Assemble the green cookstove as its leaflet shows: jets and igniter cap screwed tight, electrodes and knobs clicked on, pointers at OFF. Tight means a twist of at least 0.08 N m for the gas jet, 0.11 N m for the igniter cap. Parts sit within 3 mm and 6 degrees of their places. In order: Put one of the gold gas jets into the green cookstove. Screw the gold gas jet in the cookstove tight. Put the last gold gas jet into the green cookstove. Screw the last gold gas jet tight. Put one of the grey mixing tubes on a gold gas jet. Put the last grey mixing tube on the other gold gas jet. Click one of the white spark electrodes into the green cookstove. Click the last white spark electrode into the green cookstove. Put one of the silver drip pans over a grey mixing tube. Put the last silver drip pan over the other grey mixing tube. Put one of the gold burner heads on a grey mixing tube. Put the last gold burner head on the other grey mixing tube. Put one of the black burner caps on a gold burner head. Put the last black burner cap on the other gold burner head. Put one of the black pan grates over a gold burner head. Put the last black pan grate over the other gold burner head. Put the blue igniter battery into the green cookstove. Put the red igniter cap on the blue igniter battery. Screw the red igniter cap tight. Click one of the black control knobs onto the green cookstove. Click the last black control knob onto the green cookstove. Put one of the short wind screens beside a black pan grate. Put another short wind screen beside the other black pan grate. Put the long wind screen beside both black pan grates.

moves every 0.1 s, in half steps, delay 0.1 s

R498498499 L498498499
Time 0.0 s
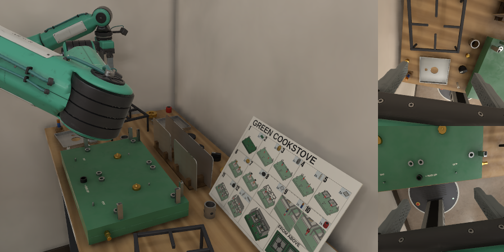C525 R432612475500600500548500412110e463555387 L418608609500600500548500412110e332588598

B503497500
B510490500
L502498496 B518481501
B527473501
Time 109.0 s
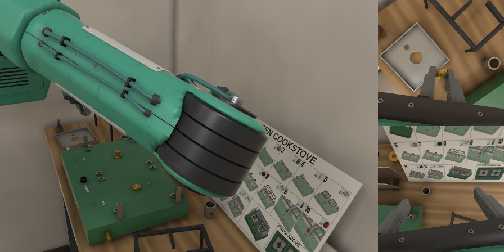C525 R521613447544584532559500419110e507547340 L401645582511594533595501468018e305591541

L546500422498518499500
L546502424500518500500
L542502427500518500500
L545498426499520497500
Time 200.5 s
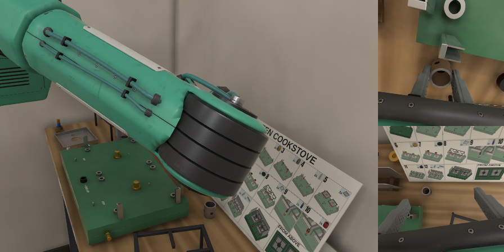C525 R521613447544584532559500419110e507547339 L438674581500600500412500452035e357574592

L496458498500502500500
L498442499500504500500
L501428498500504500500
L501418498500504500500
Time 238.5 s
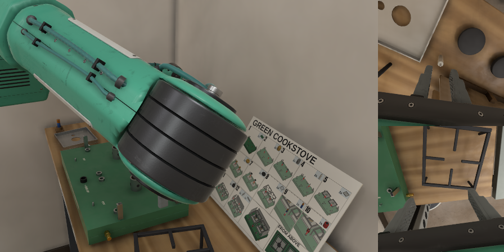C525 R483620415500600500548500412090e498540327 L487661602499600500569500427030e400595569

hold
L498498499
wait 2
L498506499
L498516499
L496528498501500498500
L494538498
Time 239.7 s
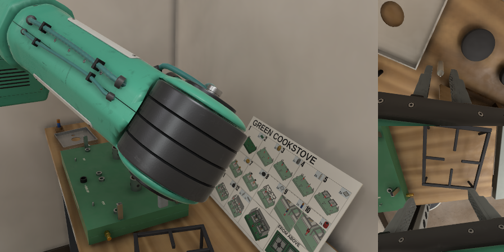C525 R483620415500600500548500412090e498540327 L487672602500600500569500427030e402597566

hold
hold
L497498501
hold
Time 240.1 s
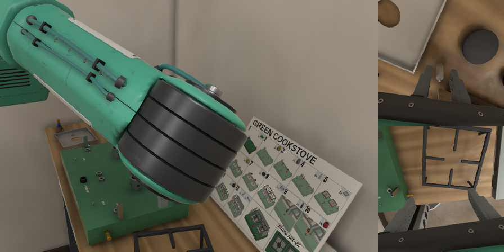C525 R483620415500600500548500412090e498540327 L487674602500600500569500427030e403597566

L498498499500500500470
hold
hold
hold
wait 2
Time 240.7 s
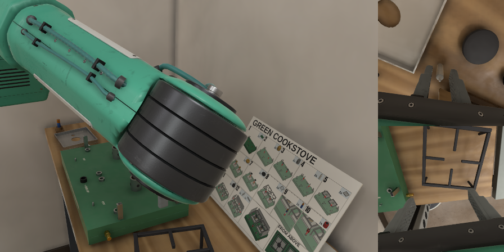C525 R483620415500600500548500412090e498540327 L487674602500600500569500427020e403597566

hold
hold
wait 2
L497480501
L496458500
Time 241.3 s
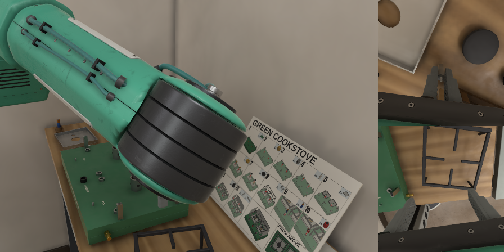C525 R483620415500600500548500412090e498540327 L487674602500600500569500427011e403597566

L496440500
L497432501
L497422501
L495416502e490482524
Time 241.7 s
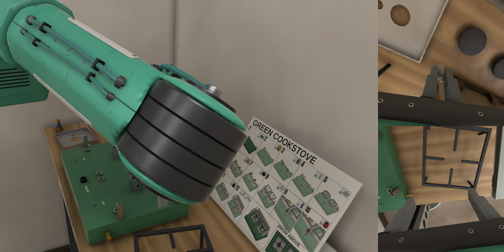C525 R483620415500600500548500412090e498540327 L487660602500600500569500427012e400596569

L497416501e494480524
L500414500
L499414493
L495418481500502500500
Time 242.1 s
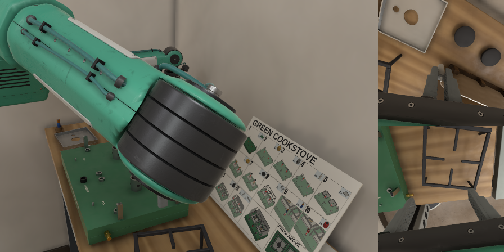C525 R483620415500600500548500412090e498540327 L486641602500600500569500427011e397593574

L490442452500504500500
L488470425500506500500
L489490415500508500500
L490496415498508499500
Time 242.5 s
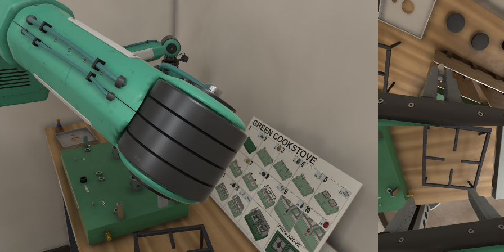C525 R483620415500600500548500412090e498540327 L485631590501600501566501425011e395593574

L489498415497508501500
L487500414499508502500
L485498413500508500500
L484498415500508500500e492508492
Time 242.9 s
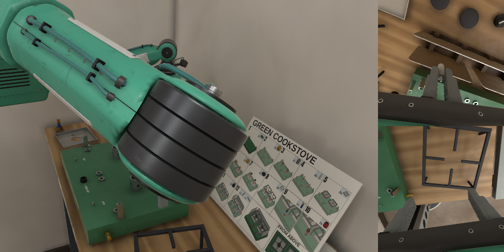C525 R483620415500600500548500412090e498540327 L483631571500600501561500421011e392599569

L486498416500508500500e496488516
L488498417498508499500e503474529
L489498415497508501500e509482519
L489498415497506501500e515490506
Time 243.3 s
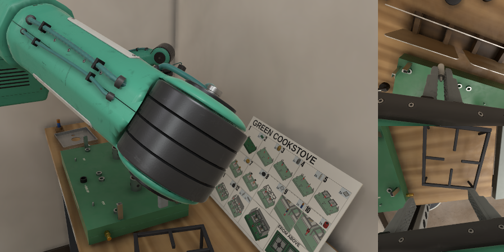C525 R483620415500600500548500412090e498540327 L480630552501600501556501417011e391597570

L487498412498506499500e520494500
L487498412500508500500e523492501
L486500411500508500500e528494497
L485498413498508499500e530492495
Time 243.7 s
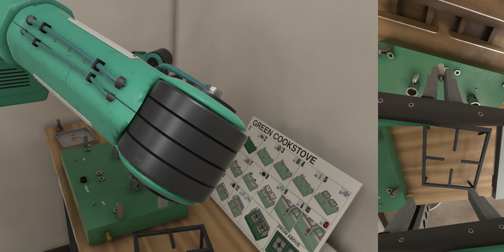C525 R483620415500600500548500412090e498540327 L478630532500600501552501414011e395596571

L486500416497508501500e532494492
L488500417498508499500e534506477
L488502417500508500500e536504476
L488506417500508500500e540498478
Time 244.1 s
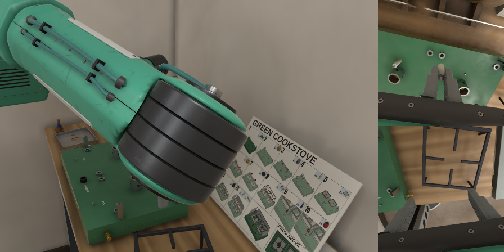C525 R483620415500600500548500412090e498540327 L475631514500600500547500412011e401595568

L491516420e533508468
L490528422e523522456
L489540428
L489550439
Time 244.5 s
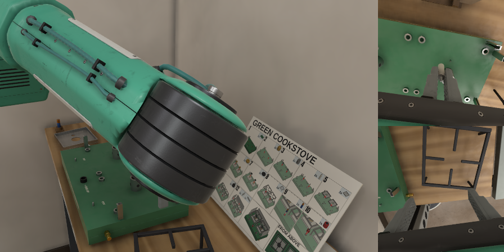C525 R483620415500600500548500412090e498540327 L474636496500600501544501410011e408598561

L493556460
L497556481
L498544495
L497532501
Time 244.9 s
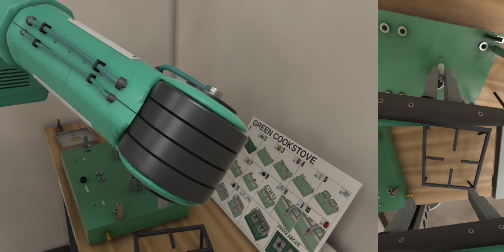C525 R483620415500600500548500412090e498540327 L473648488500600501544501410011e408603554

L497516501
hold
hold
L497506503
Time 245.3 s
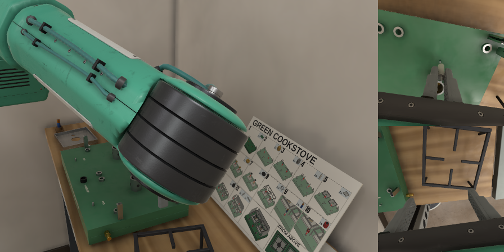C525 R483620415500600500548500412090e498540327 L473651488500600501544500410011e407604553

L496516505
L494522504
L494520504
L497512503498500499500
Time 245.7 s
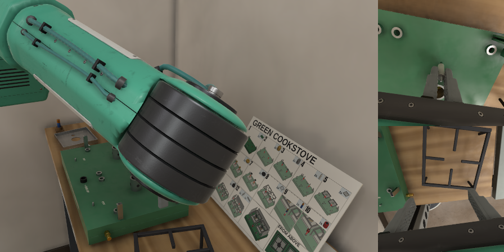C525 R483620415500600500548500412090e498540327 L473655489500600501544500410011e406604553

hold
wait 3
L497500501
L498504499
L498504499
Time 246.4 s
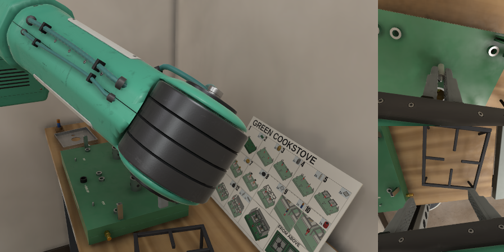C525 R483620415500600500548500412090e498540327 L473656489500600500544500410011e405604553

L498502499
L497504501
L497504501
L497504501
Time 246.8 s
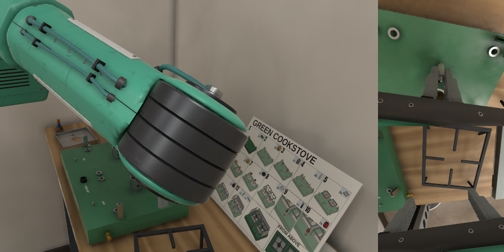C525 R483620415500600500548500412090e498540327 L473658489500600500544500410011e405605553

L497504501
L499504502
L499504502
L497504501
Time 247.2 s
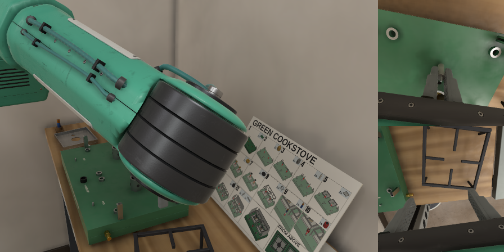C525 R483620415500600500548500412090e498540327 L473659488500600500544499410011e404605552

L497506501500500500500
L497506503
L497508503
L497510503
L497512503
L497498501
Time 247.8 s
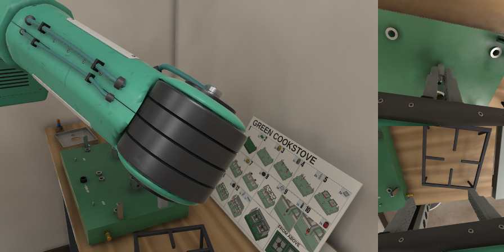C525 R483620415500600500548500412090e498540327 L473659488500600500544500410011e405605552

hold
hold
hold
hold
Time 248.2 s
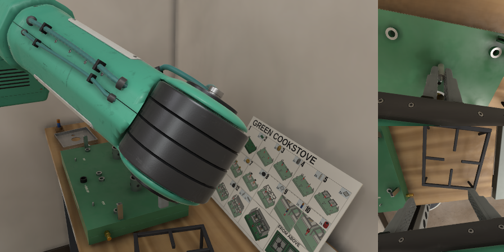C525 R483620415500600500548500412090e498540327 L473659488500600500544500410011e405605552

hold
L497498503
hold
hold
L497496503
L497494503
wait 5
L497498501
hold
hold
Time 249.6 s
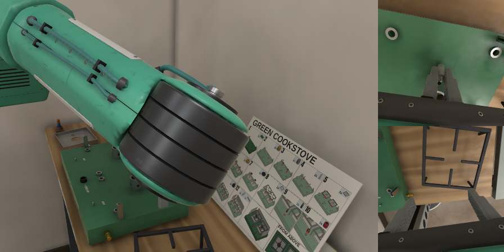C525 R483620415500600500548500412090e498540327 L473659488500600500544500410011e404605552

hold
hold
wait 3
L497498501500500500515
L497498501500500500513
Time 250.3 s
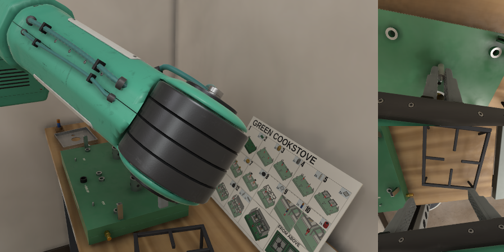C525 R483620415500600500548500412090e498540327 L473659488500600500544500410014e404605552

hold
hold
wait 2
L495460502
L491420505
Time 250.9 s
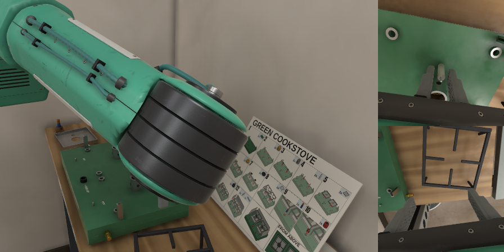C525 R483620415500600500548500412090e498540327 L473659488500600500544500410024e404605552

L491406507
L491416505
L494448504
L497480501
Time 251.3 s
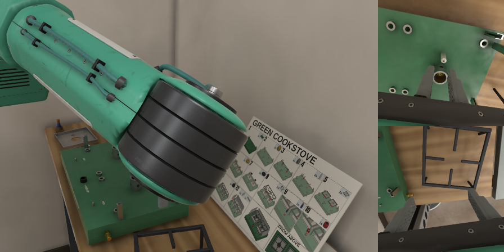C525 R483620415500600500548500412090e498540327 L471641489500600500544500410024e407603555

L497498501
hold
hold
hold
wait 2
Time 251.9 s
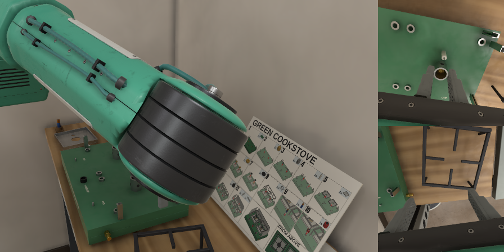C525 R483620415500600500548500412090e498540327 L471639490500600500544500410024e407602555

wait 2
L495500502498500499500
L493498506496500500500
L491498511493500501500e477510499
L489498515488498502500e462520492
L484500522487496501500e450524494
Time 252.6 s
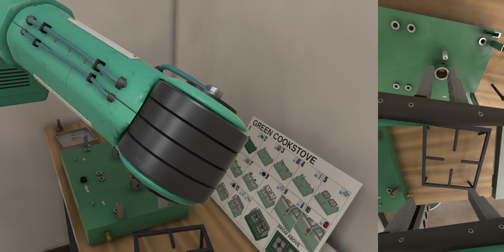C525 R483620415500600500548500412090e498540327 L471639491499600497544497410024e405603555

L482500532485496500500e441524495
L477502538485494500500e432526491
L473506549486494498500e422526489
L465508561486492498500e413522489
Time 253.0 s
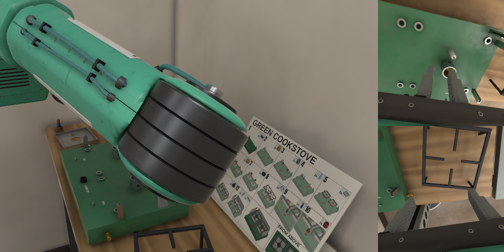C525 R483620415500600500548500412090e498540327 L467639497499599485547487413024e392609554

L456510573488492497500e405518488
L448514582491492496500e401514486
L437516593494490498500e395508486
L425514599497490497500e396502484
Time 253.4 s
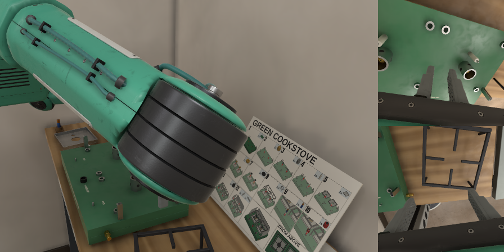C525 R483620415500600500548500412090e498540327 L458642513502597475552478418024e370613551

L416512605501492498500e393494485
L407510606504494500500e397486487
L401506606509494499500e399478487
L396500606513496501500e401472488
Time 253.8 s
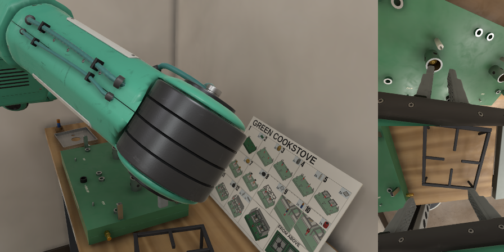C525 R483619415500600500548500412090e498540327 L440644535506597475557476421024e346611548

L398492598514498502500e411468490
L397486593514500502500e417466491
L401482584516502504500e424464494
L410478575516502504500e434462496
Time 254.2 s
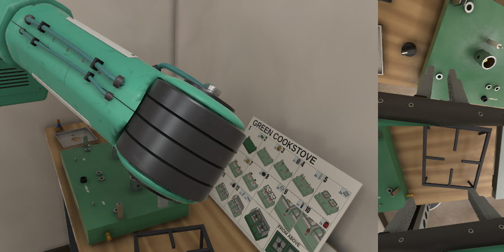C525 R483620415500600500548500412090e498540327 L418643558506599484558484420024e325604545

L422474565516504504500e444464498
L431474555515504506500e455468498
L443476543513504505500e465472500
L458482532509504504500e474478500
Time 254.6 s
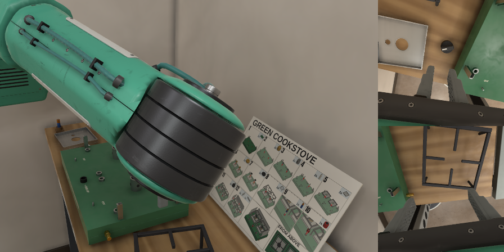C525 R483619415500600500548500412090e498540327 L400638572502600495556495418024e312596544

L471486522506502502500
L482490512504500502500
L492496503
hold
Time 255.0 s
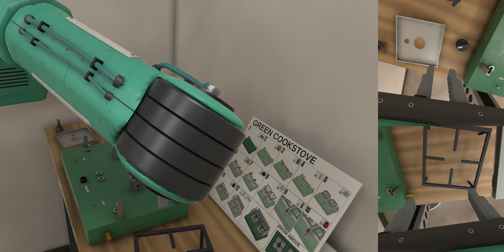C525 R483619415500600500548500412090e498540327 L393635578501600500555499417024e307592544

hold
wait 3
L499498497
hold
hold
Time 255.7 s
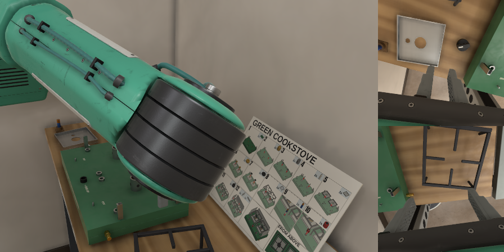C525 R483620415500600500548500412090e498540327 L393634578500600500555500417024e307592544

hold
L498512499
L498528499
L496540498
L498546499
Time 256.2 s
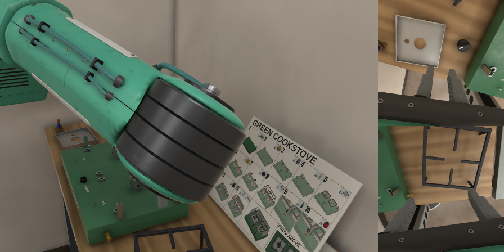C525 R483620415500600500548500412090e498540327 L393638578500600500555500417024e308593543

L499554502
L499558502500502500500
L498560499
L498560499
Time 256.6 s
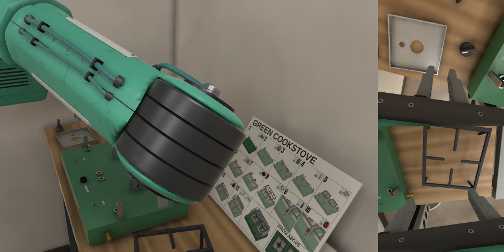C525 R483620415500600500548500412090e498540327 L393650578500600500555500416024e308595541

L498560499
L498560499
L496560500
L496562498
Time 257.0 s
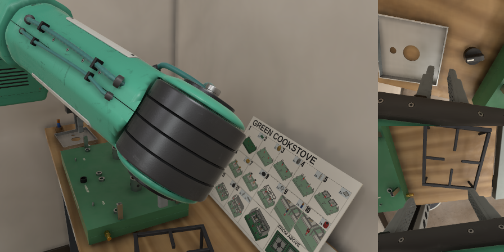C525 R483620415500600500548500412090e498540327 L393663578500600500555500416024e310597538

L498554499
L498544499
L497532501502500501500
L498522499
